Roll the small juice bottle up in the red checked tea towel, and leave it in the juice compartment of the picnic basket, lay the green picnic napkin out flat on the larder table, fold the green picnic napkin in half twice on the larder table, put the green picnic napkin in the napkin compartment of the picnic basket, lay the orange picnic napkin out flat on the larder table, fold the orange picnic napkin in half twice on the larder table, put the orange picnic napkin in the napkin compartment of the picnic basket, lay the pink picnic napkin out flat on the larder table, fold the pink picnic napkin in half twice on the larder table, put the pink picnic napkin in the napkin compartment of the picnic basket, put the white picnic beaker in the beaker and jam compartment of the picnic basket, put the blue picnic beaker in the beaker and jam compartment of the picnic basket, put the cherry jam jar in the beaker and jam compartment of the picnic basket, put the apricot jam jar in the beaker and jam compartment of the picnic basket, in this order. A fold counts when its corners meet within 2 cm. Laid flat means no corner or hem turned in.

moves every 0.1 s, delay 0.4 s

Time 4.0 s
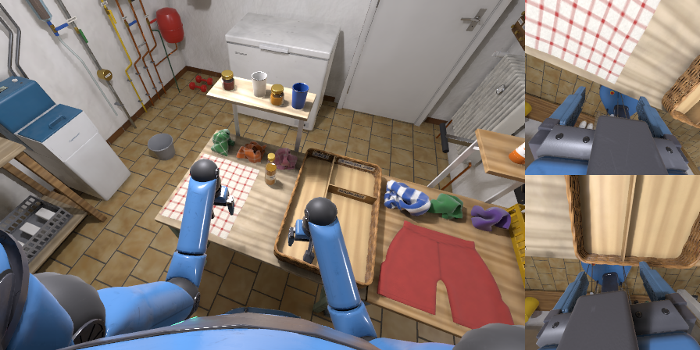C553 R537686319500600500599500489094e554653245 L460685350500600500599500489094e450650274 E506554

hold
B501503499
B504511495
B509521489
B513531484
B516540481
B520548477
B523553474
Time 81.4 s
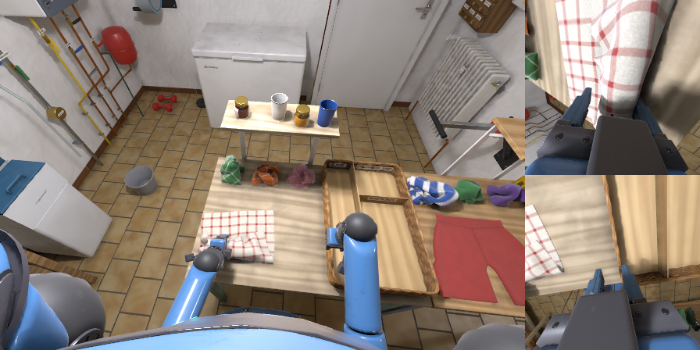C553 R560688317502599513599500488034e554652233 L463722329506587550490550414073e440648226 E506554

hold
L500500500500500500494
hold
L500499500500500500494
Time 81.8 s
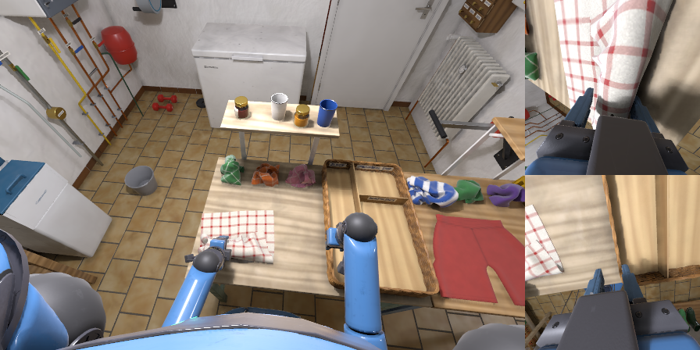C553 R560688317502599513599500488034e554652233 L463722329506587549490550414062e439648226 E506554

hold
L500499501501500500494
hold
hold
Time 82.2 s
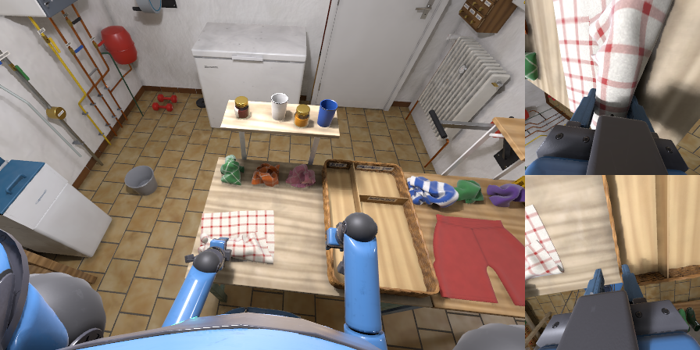C553 R560688317502599513599500488034e554652232 L463722329506587549490550414055e440648226 E506554

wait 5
L500499500499499500500
hold
L500499501497500500500
L501498502493500500500
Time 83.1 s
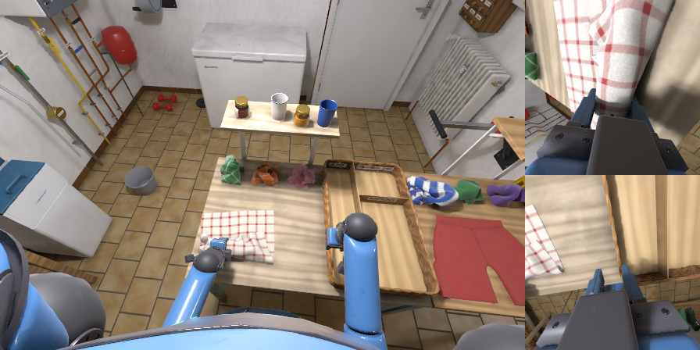C553 R560688317502599513599500488034e554652232 L463722329506587550490550414055e440648226 E506554

L501498502490500501500
L500499503487500501500
L500499504485500501500
L501499504484500502500
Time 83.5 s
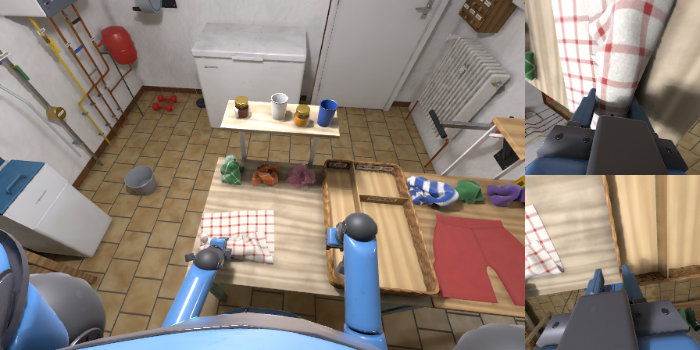C553 R560688317502599513599500488034e554652232 L463722329505589546490546412055e440648227 E506554

L501499504483500502500
L500498504483500501500
L500498505484500501500
L500498505485500502500
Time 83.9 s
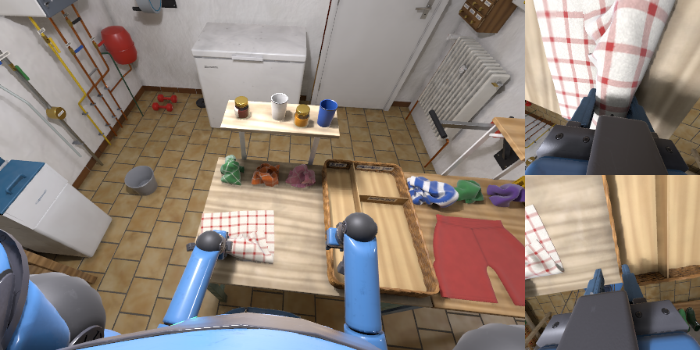C553 R560688317502599513599500488034e554652232 L463722331503597523489523403055e444651240 E506554

L501497504485500502500
L501497504485500501500
L501497504484500501500
L500497505483500502500
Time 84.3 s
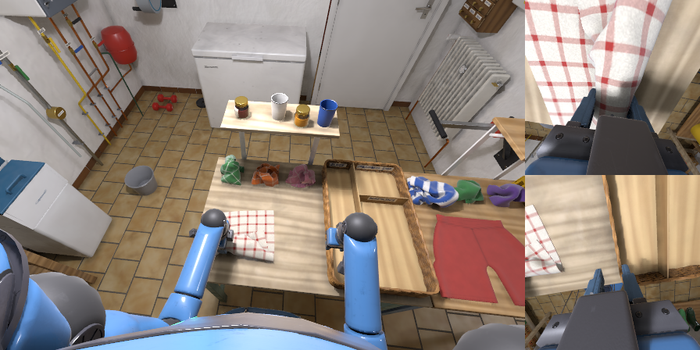C553 R560688317502599513599500488034e554652232 L463722333501600500489500401055e447653253 E506554

L500498505483500502500
L500498505484500502500
L500498504485500502500
L501498504486500501500
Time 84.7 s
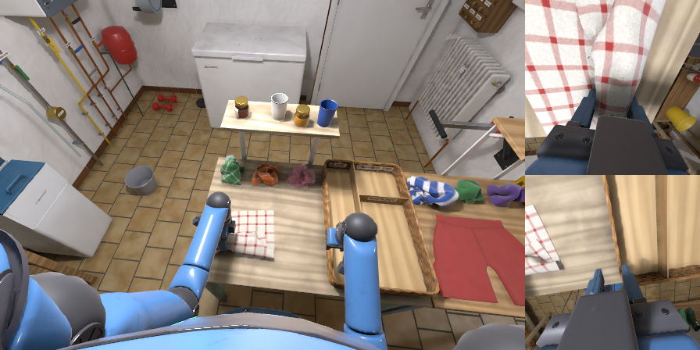C553 R560688317502599513599500488034e554652232 L464722334498597475489475404055e450651269 E506554

L501498503489500501500
L500498502492500501500
L500498501496500500500
L500498500498500500500
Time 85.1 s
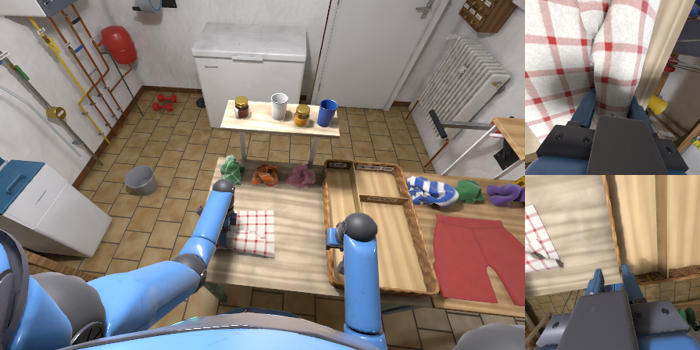C553 R560688317502599513599500488034e554652232 L464722336495588452490452413055e453646287 E506554

hold
hold
hold
hold
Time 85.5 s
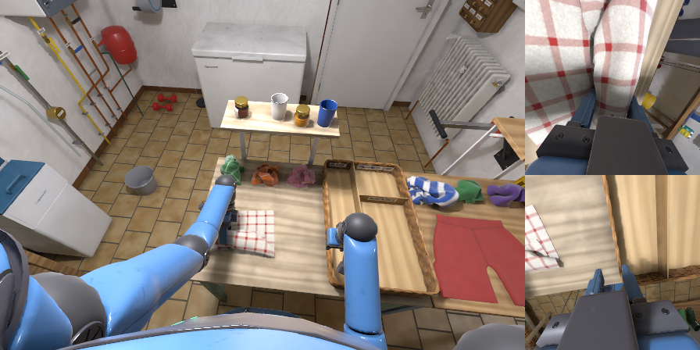C553 R560688317502599513599500488034e554652232 L464721337494582443491443419055e455641298 E506554

L500500501501500499500
L500501501
L500500501501500500500
hold
hold
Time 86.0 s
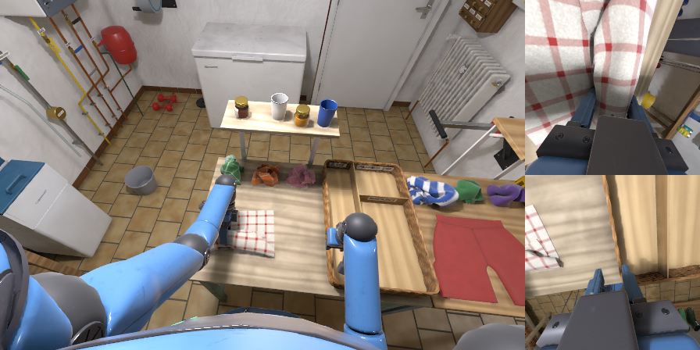C553 R560688317502599513599500488034e554652232 L464722337494582444491443418055e455641298 E506554

hold
L500500500500500500521
hold
hold
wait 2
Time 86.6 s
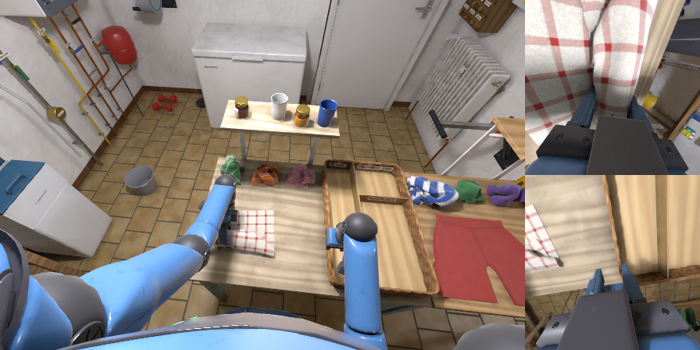C553 R560688317502599513599500488034e554652232 L464722338494583444490444418055e455641298 E506554

hold
hold
hold
hold
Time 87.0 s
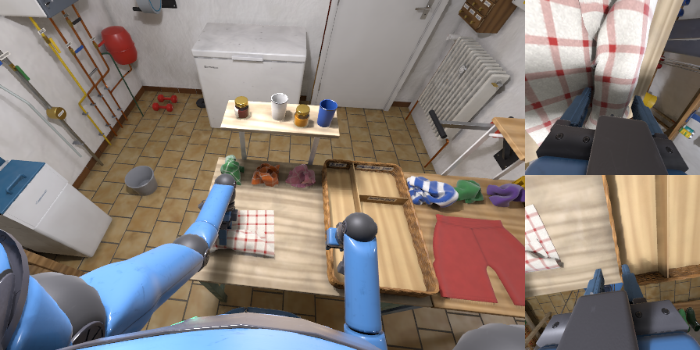C553 R560688317502599513599500488034e554652233 L464721338494583444491444418076e455641298 E506554

L500503500
L500501501
L501498504501500500500
L502495506502500500500
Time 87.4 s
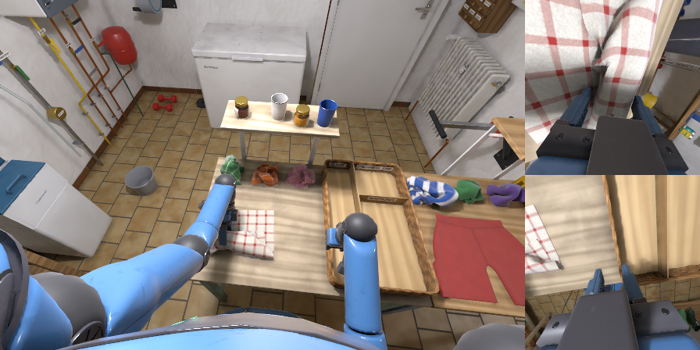C553 R560688317502599513599500488034e554652233 L464721338494583444491444418075e455642298 E506554

L502492505506500500500
L502491503510500499500
L501493500513500498500
L500495499514500498500
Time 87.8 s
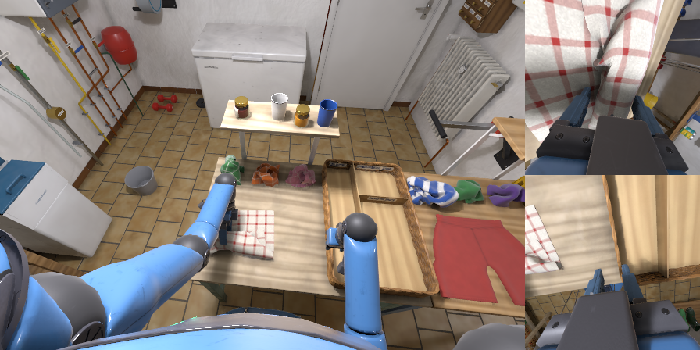C553 R560688317502599513599500488034e554652232 L464720339494584445491445417076e455642297 E506554

L499496499515500499500
L499497499516500499500
L499499498516500498500
L499500497516500498500
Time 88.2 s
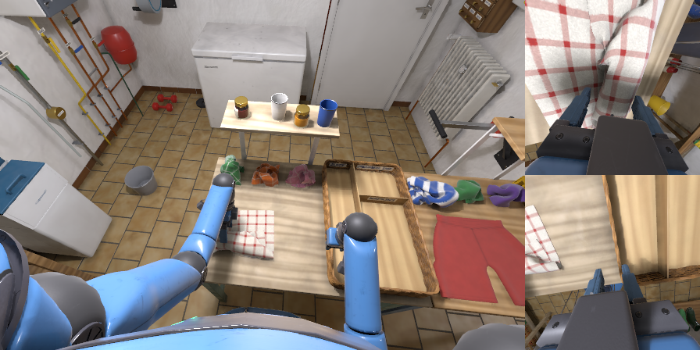C553 R560688317502599513599500488034e554652232 L465717340496592460490460409076e453646288 E506554

L500500497516500499500
L500499496516500499500
L500500496516500498500
L500501497515500498500
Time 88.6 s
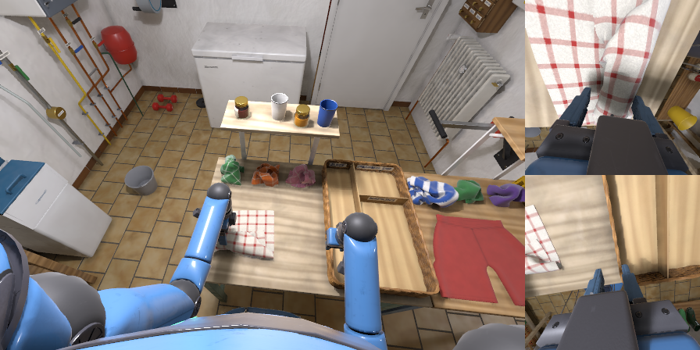C553 R560688317502599513599500488034e554652232 L465716340499599483489483402076e451651273 E506554

L500502498516500498500
L500502499517500498500
L500503500516500499500
L500504501515500499500
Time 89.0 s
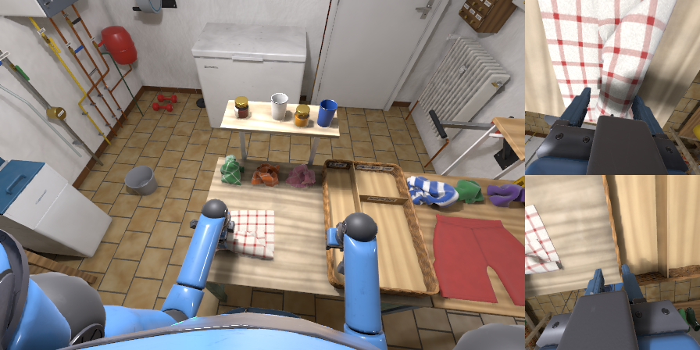C553 R560688317502599513599500488034e554652233 L464716338501600508489508401076e448653257 E506554

L500506502513500498500
L500508503510500499500
L500510505506500499500
L500510506
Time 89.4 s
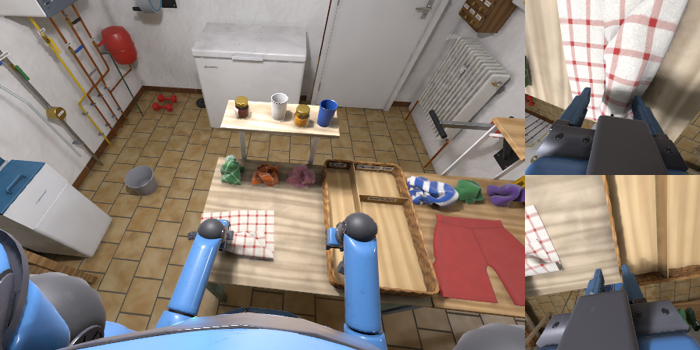C553 R560688317502599513599500488034e554652233 L465717338503595532489532406077e445652243 E506554

L500507504
L500504502
hold
L500501500
